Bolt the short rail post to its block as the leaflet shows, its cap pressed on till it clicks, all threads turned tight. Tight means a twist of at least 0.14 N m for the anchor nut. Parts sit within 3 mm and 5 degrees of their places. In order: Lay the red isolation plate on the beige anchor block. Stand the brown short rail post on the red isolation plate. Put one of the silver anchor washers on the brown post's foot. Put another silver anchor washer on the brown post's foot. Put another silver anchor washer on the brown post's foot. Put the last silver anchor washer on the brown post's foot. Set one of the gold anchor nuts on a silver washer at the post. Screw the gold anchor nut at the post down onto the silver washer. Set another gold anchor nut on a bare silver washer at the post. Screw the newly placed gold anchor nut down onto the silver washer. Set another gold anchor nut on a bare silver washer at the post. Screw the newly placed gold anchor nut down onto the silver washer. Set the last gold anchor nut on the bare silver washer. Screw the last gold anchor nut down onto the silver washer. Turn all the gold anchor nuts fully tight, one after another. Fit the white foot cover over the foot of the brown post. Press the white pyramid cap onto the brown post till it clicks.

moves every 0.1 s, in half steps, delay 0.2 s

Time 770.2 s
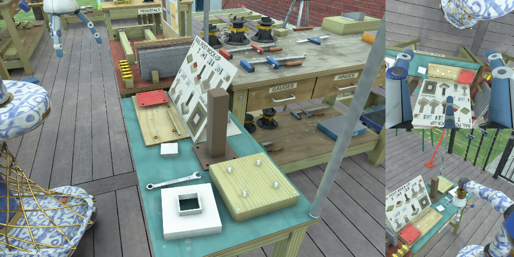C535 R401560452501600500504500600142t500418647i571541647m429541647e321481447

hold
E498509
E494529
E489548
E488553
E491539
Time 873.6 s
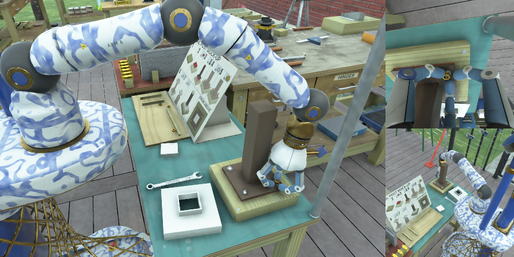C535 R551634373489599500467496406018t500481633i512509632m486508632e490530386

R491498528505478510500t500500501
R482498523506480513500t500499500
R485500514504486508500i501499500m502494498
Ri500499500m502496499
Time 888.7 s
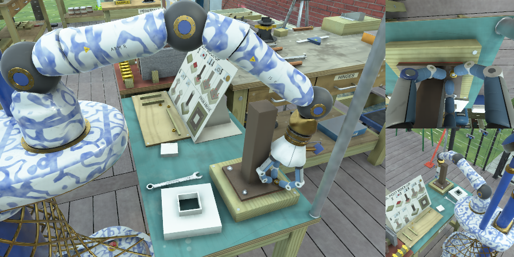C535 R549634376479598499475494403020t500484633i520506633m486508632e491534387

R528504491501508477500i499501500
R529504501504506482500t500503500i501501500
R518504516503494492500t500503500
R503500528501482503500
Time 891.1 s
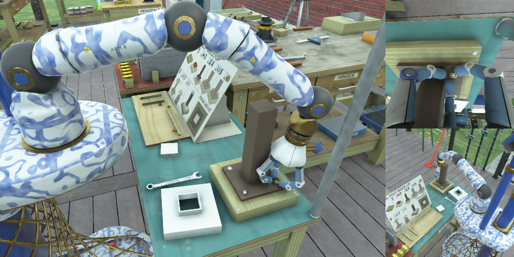C535 R549634376479598499475494403019t500483632i519506633m486507633e491534387

R526504492501508479500t500503499
R527504503504506482500t500504499i501501500
R515502518503494492500
R503500528501482503500t500502500i503500501
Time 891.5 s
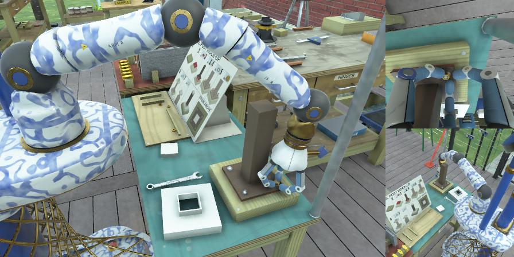C535 R551635373489599499467496406017t500481633i512508632m486508633e490531386

R491500528505476510500t500500501
R480500523506480513500m500496499
R474500508501494515500t500499500m501494499
R477500494495506515500t500499500m501495499
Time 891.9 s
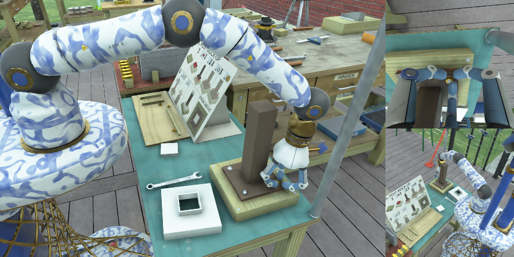C535 R552635377488599501477499403019t500485633i514508632m485513634e490532387

R490502486493508502500i496500500m500498500e498494499
R505504485494502485500i494501499e492472499
R508502490497500484500i494501499m500501500e494474500
Ri496502499
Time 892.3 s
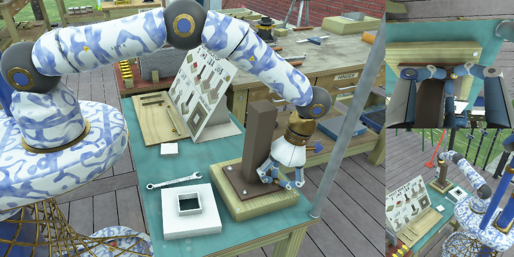C535 R549634377483598499476495403019t500484633i519506633m486507632e490532387

Ri499501500
hold
Ri501500500
hold
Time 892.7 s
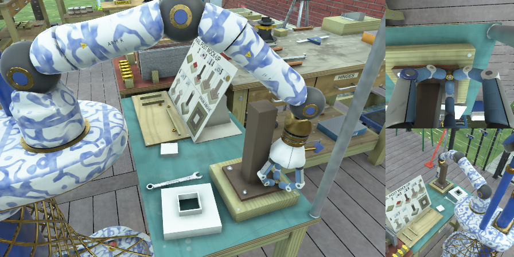C535 R551634375489599498476495403016t500483633i513508632m486508632e489529387

hold
Rt500499500i502501500m498501500
hold
R500496500t500499500
R502488501
R502478501
R504470499500498500500
R510474501500488500500
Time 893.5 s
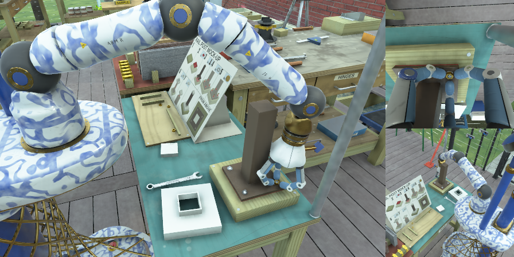C535 R551633375489599498476495403020t500482633i515509632m484509633e489528387

R516484508502474501500
R522490518506454502500
R527488526508436503500
R525484544510422501500
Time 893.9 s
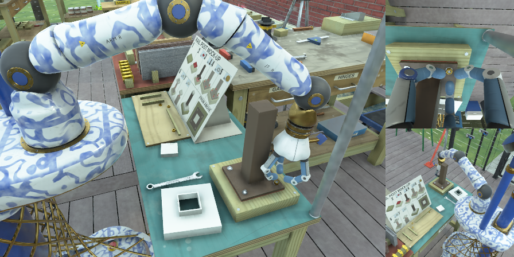C535 R553629376490599497485496401020t500482633i515509632m484509633e489527387

R516482566510414501500
R494480587510412501500
R472478598511418499500
R451478597511428499500
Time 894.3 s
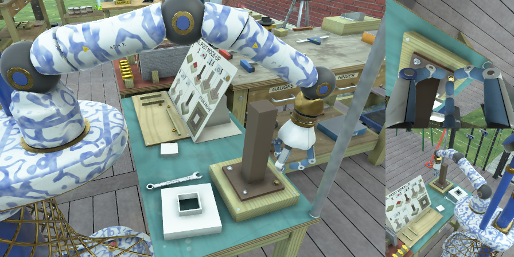C535 R557626385489599498538502408020t500482633i515509632m484509633e490530388

R436480591509438499500
R423480580507446498500
R409480565507454498500
R398482553507460498500
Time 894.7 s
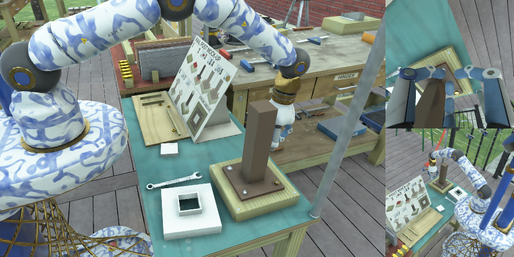C535 R549621405491600499581506441020t500482633i515509632m484509633e485518395

R394484545507464498500
R393486544505466497500
R393488543505468497500
R398492548505468497500
